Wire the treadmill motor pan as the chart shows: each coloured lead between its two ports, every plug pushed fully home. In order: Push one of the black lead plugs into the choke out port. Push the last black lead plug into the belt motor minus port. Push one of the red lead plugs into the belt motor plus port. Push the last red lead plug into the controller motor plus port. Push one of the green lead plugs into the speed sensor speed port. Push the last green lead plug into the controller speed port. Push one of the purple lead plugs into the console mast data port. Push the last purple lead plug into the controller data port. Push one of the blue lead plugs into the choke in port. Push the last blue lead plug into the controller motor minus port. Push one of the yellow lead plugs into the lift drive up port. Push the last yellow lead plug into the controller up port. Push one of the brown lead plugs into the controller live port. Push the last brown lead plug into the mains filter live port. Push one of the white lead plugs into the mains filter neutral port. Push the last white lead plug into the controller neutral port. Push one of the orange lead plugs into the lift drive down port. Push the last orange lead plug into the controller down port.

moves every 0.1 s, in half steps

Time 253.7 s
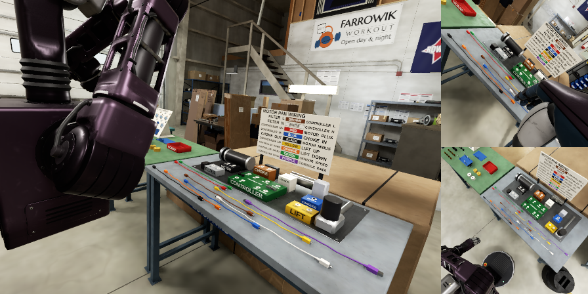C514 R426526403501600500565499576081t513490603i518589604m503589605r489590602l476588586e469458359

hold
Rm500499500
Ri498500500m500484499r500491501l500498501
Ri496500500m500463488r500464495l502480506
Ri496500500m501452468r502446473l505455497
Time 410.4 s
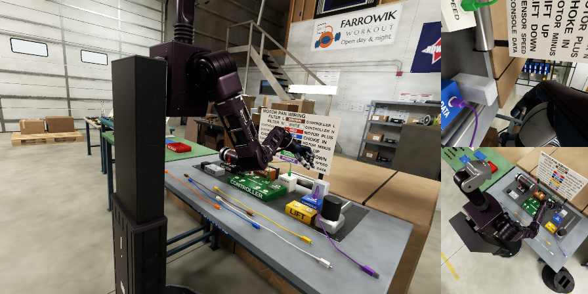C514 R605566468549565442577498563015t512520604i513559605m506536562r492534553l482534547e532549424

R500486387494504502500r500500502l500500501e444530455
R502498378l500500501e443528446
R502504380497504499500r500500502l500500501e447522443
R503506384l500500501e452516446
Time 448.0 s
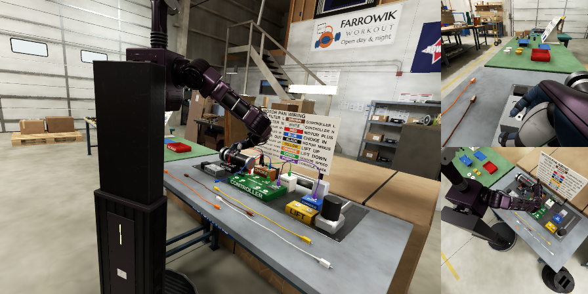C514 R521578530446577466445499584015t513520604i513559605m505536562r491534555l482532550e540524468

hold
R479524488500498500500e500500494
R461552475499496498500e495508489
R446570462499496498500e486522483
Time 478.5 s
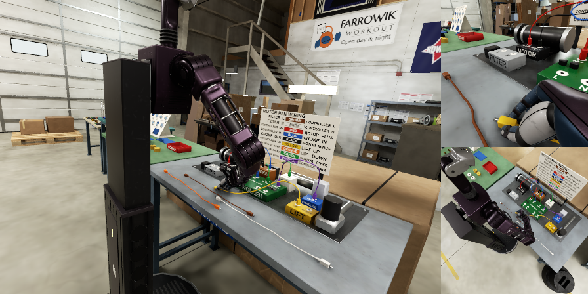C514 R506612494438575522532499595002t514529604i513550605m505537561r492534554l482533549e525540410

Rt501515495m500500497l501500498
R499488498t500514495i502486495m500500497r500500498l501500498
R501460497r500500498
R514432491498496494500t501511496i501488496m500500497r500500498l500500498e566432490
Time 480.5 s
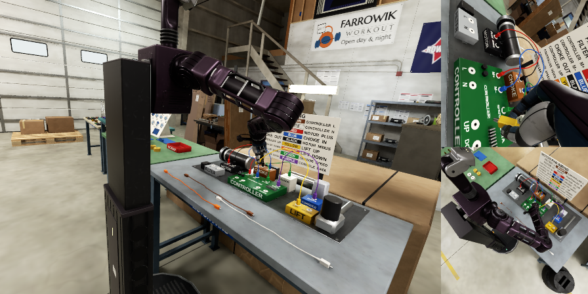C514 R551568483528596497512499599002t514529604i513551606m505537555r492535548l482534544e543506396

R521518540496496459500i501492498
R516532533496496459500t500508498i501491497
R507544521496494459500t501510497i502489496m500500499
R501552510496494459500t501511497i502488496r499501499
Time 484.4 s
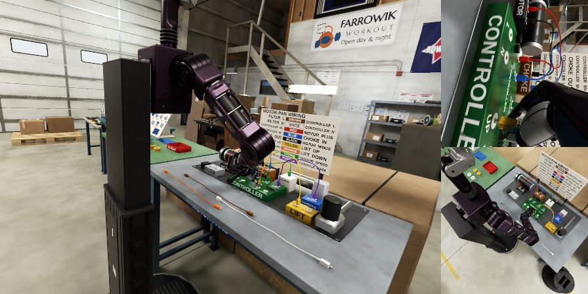C514 R554598488575566502505491599002t512529604i513550606m505538553r491536548l481534544e531534409

R498506501t503510497i502490496r500501499l500501499
Rt504511497i502488496m500500499
Rt504513496i502486495
Rt504515495i503484494
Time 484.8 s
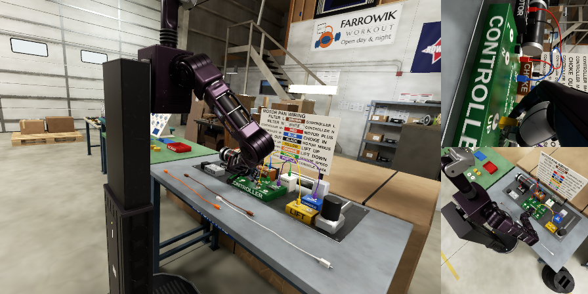C514 R554598488575566502505491599002t512530604i513550605m505538553r492536547l481535543e531534409

Rt504517494i503482493
R500506500t505522491i504478490
R500510500i505477489
R502512499t505522490
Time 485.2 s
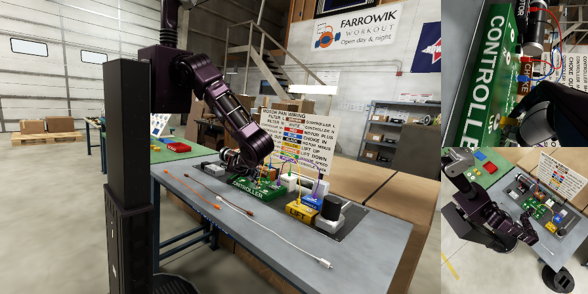C514 R554599488576565502505491599001t512530604i513550605m505538553r492536547l481535543e531534409

R502514499
R502516499
R502516499
R502518499
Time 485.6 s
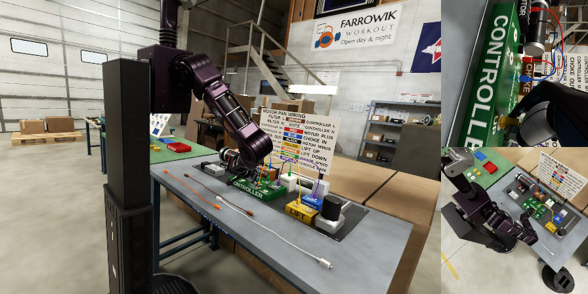C514 R554600488576565502505491599000t511531603i513550605m505538553r492536547l481535543e530535409

R504516499
R503516497t508521491
R504516499
hold
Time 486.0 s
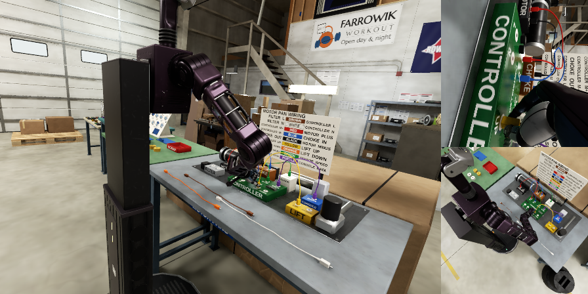C514 R554600488576565502505491599000t511531603i513550605m505538553r492536547l481535543e530535409

Rt504521491i505476489
hold
Rt503516494i503481493
R504510501490500503500t502505498i501493498
R503504501482500503500t501499500i500501500
R494494500484500501500t502496500i500502499
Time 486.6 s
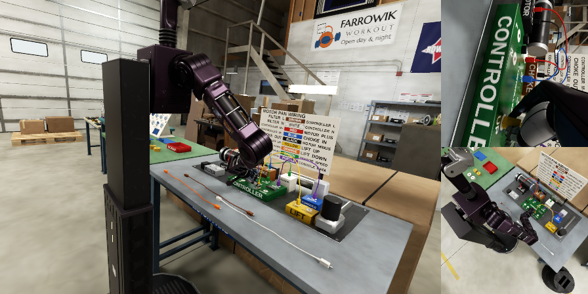C514 R554601488575566499505496600002t509531603i513552606m505538553r492536547l481535543e531535410

R477482499t502495500i500504499e508492500
R453460496t502490501i500506499m500499504r500498502l501498502e503490491
R438444488500502500500t502492501i500506500m500499503r500499502l501497503e498490482
R435440466500512500500i500503500m500499507r500498506l500499503e491496471
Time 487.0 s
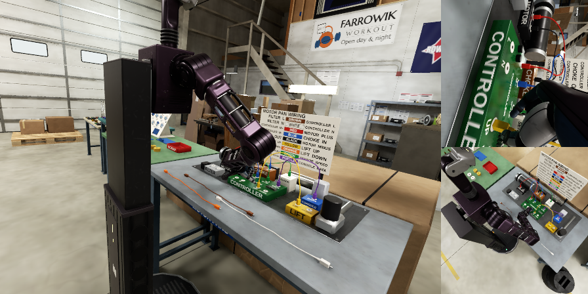C514 R547594487575566496505499600013t512523604i513558605m505537555r492535548l482534544e531533408

R441446445499522498500m500499506r500499503l500499503e475506462
R456464432499530496500i500499500m500500505e458516452
R469484426499536498500m500500502r500500502l500501503e438524450
R479500431499538498500m500500502l500501503e412536448
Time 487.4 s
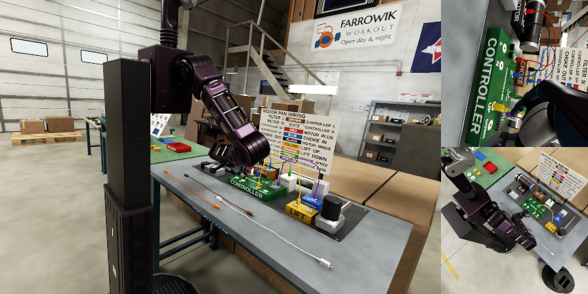C514 R537586474573566483524499597015t512521604i513559605m505537561r492534552l482533547e524536400

R482508436499540498500e390542450
R487514443499538496500r500500502e383540461
R490514447499538496500l501499500e387534473
R491514450497538497500l501499500e393530485
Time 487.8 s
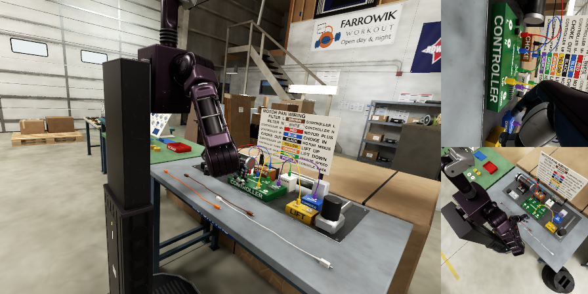C514 R534588461567565464548499587015t512520604i513559605m505536562r492534554l482534550e502543392

R491514452497538499500r500500501e396526497
R493514456499538498500e401522506
R494512460499536498500e413516510
R496508474497524499500e445510511
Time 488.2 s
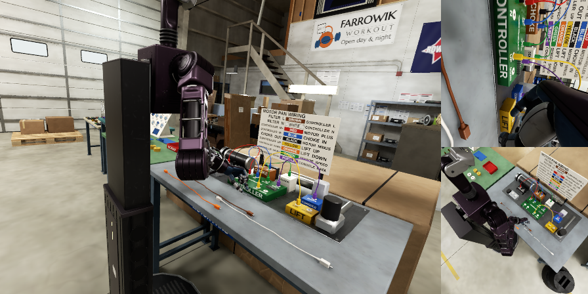C514 R532591451555565448569499572015t512520604i513559605m505536562r492534555l482533550e483548392

hold
R500500500
hold
hold
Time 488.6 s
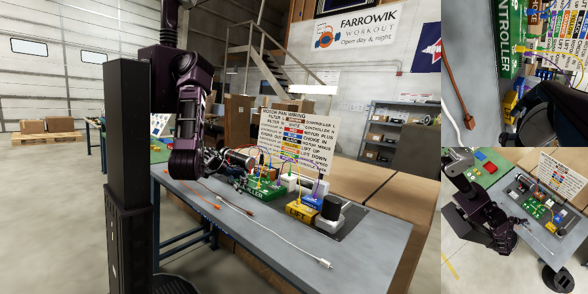C514 R532591449553564444573500569015t512520604i513559605m505536562r492534555l482533550e480548393

R511524495t500502500i500498500e486502502
R521550485t501509498i501490498m500500499r500500499l500500499e470504505
R526568477t500503500i500496500m500501500r500499500l500500501e471504509
R526570475t501511497i501489497m500500498r500500498l500500499
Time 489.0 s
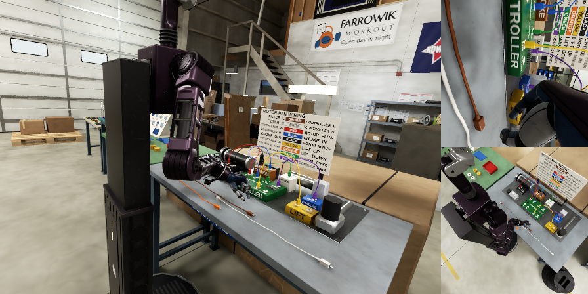C514 R535599446553564444573500569006t513526603i513552604m506536562r492534555l482533549e476549394

R521562481502502499500t499496501i499504501m500500501r500500501l500500501
R515546487
R508532493
R505522496t500497501
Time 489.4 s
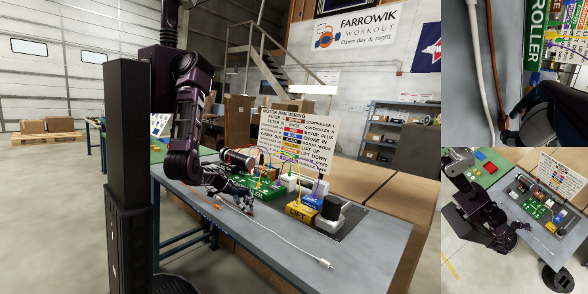C514 R539610443553564444573499568011t512523604i513555605m506536563r492534556l482533550e477550396

R504512499
hold
hold
Rt501506500i501496500
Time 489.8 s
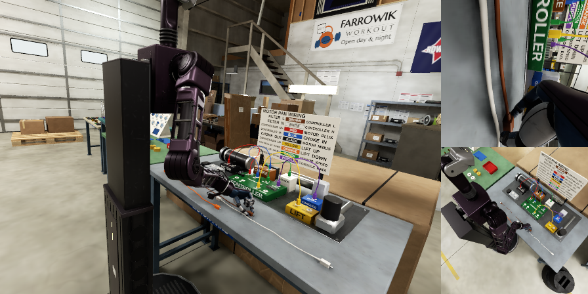C514 R539611442553564444573499568012t512522604i513556605m506536563r492534556l482533550e477550396

hold
Ri500495500
Rt500505500i500496500
R499500503t500504500i500496500
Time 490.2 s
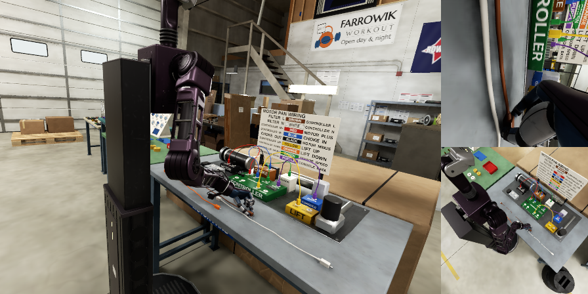C514 R539611442553564444573499568004t513528605i513552606m506536563r492534556l482533550e477550396

Rt500501500i500499500
Rt501505498i501494498m500500499r500500499l500500499
Rt501510496i502489496m500500497r500500497l500500498
Rt501514495i502486495l501500498
Rm500500497l501500498
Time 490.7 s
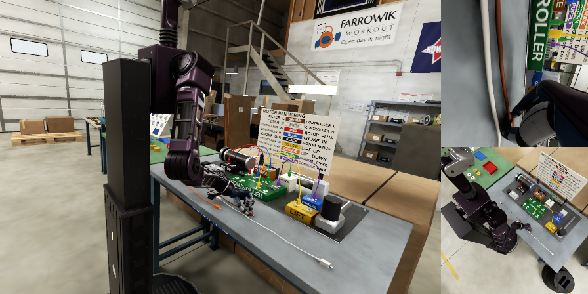C514 R539611442553564444573499568002t513529604i513550605m506536560r492534553l482533549e477550396

Rm500500497r500500498l501501498
Rr500500498
Rt502514495m500500497r500500498l500500498
hold
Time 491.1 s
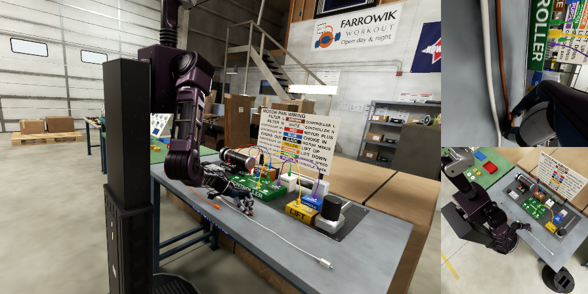C514 R539611442553564444573499568002t512529604i513550605m506537557r492534551l482533546e477550396

Rm500500497r500500498l500500498
hold
hold
R499480503501500502500t502513496m500501498r500501498l500501498
R499458503506500506500
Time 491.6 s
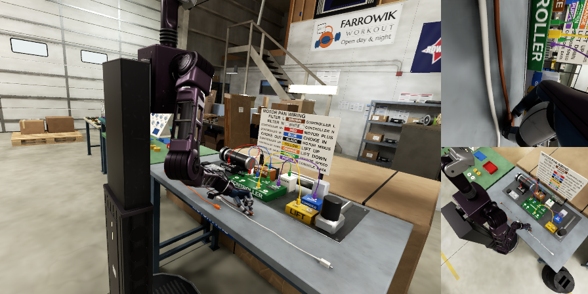C514 R539610442552564444573499568002t513529604i513550605m506537554r492534549l482534544e477550395

R499452504515500514500
R500454508524500522500
R500454515527500527500r499501499
R499452523529502526500e530480470
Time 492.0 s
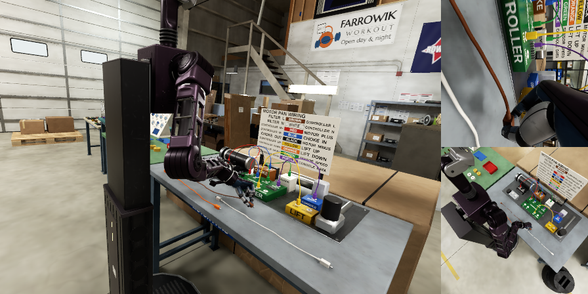C514 R539601444543578455573499568002t513529604i513550605m506538553r492535548l482534543e479545388

R496452535529502526500
R496454541529502526500
R493462546529502526500
R495468550529504526500
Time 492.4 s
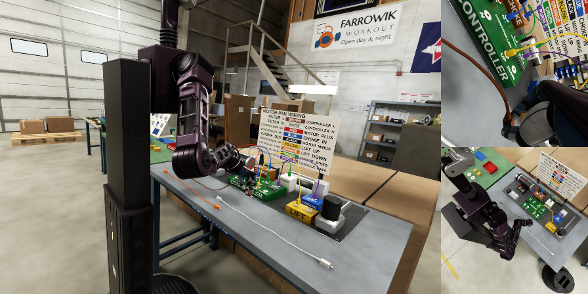C514 R537592452526592472575499567002t513529604i513550605m506538553r491535547l482535543e485543386

R493474557529506526500
R489474560529506526500
R486478563531506526500
R484480562531506524500
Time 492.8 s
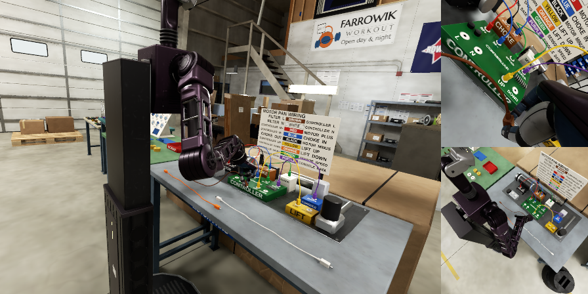C514 R535588464508599492577499563002t513529604i513550605m506538553r491535547l482535543e489546390

R482482562531508524500
R479482565531508524500
R477482566531508524500
R474482565531510524500
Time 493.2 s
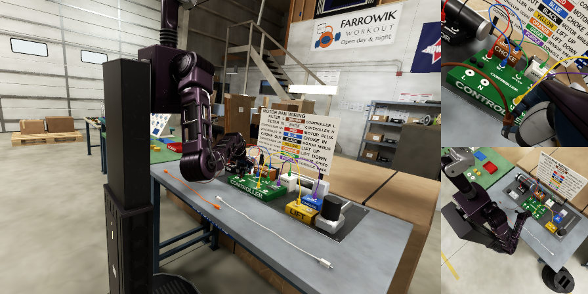C514 R530584477491599513581499559002t513529604i513550605m506538553r491535547l482535543e488550397

R474482565532510521500
R472484563532510521500
R472486565534512521500
R479488565533512519500
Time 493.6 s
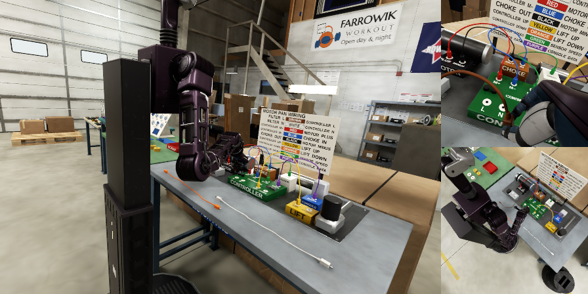C514 R524580491478591536585500552002t513529604i513550605m506538553r491535547l482535543e483554404

R487488567533514517500
R499490571531514518500
R526494578521510512500
R549504577510504505500e560508557
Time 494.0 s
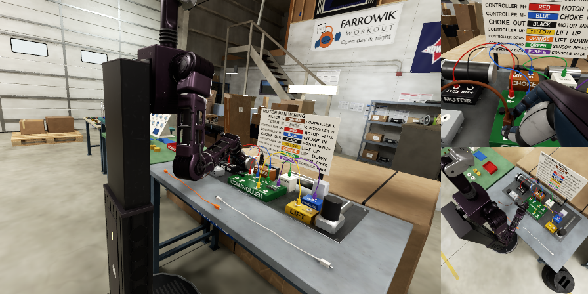C514 R525578506473579555589500545002t513529604i513550605m506538553r491535547l482535543e481557415

R550538560e567500534
R537572532
R516578512500500500500
R503562503
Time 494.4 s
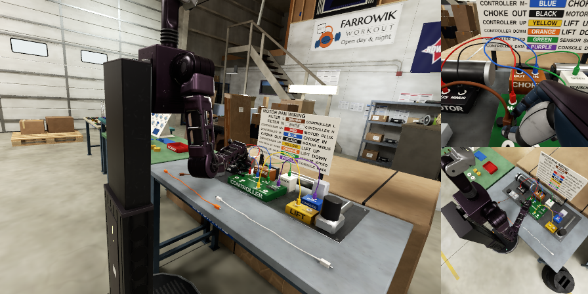C514 R533589514472577557590500544002t513529604i513550605m506538553r491535547l482535543e490557420

R496536501
R498514501
hold
hold
